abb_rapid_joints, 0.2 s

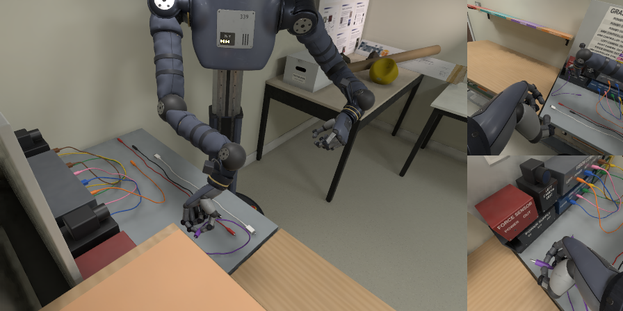R joints 34 -1 -39 65 -15 -92 162, 631 -114 180, 66 8 -75, -32 -87 -37, 1, tips 18 35 106, 18 57 108, 7 44 67, -10 42 60, -21 40 54. L joints -29 43 17 119 94 -56 2, 359 253 294, -12 -75 -65, -99 16 -1, 13, tips 17 -27 107, 17 -67 108, 6 -44 74, -10 -40 66, -21 -39 60. Torso joints 881. Base. Camera 1105 -101 786, -80 10 -59, 8 99 6
T_ROB_R: MoveAbsJ [34.4,-1.1,-39.4,64.7,-14.7,-92.3,162.3], vmax, fine, tool0;
T_ROB_R: g_MoveTo 0.6;
T_ROB_R: Set_thumb [18.0,35.0,105.9];
T_ROB_R: Set_index [18.5,57.1,107.7];
T_ROB_R: Set_middle [6.8,44.2,67.5];
T_ROB_R: Set_ring [-9.6,41.7,60.2];
T_ROB_R: Set_little [-21.3,40.1,54.4];
T_ROB_L: MoveAbsJ [-29.1,42.7,17.4,118.9,94.1,-56.0,1.8], vmax, fine, tool0;
T_ROB_L: g_MoveTo 13.1;
T_ROB_L: Set_thumb [16.8,-27.2,106.6];
T_ROB_L: Set_index [17.2,-66.8,107.9];
T_ROB_L: Set_middle [6.5,-43.7,74.5];
T_ROB_L: Set_ring [-9.9,-39.7,66.5];
T_ROB_L: Set_little [-21.4,-39.0,59.9];
Set_torso [881.5];
Set_base [0.0,0.0,0.0];

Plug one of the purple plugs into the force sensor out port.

T_ROB_R: MoveAbsJ [33.8,-0.3,-35.5,64.4,-13.6,-92.5,164.8], vmax, fine, tool0;
T_ROB_R: g_MoveTo 0.0;
T_ROB_R: Set_thumb [18.1,37.6,104.6];
T_ROB_R: Set_index [19.4,54.1,105.9];
T_ROB_R: Set_middle [6.8,44.2,67.6];
T_ROB_R: Set_ring [-9.7,41.9,60.1];
T_ROB_R: Set_little [-21.0,40.8,53.7];
T_ROB_L: MoveAbsJ [-29.1,42.8,17.4,118.9,94.0,-56.0,1.9], vmax, fine, tool0;
T_ROB_L: g_MoveTo 13.3;
T_ROB_L: Set_index [17.2,-67.0,107.9];
T_ROB_L: Set_middle [6.5,-43.8,74.6];
T_ROB_L: Set_ring [-9.9,-39.7,66.6];
T_ROB_L: Set_little [-21.3,-39.0,60.0];
